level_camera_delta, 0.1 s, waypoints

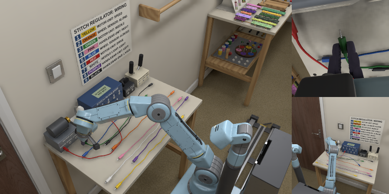R -311 1053 830, -20 97 12, 52 0 85, 11. Base. Camera 1939, 0 67 74, 100 1 0

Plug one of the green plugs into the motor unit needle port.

R490504507500507500489 B500500500
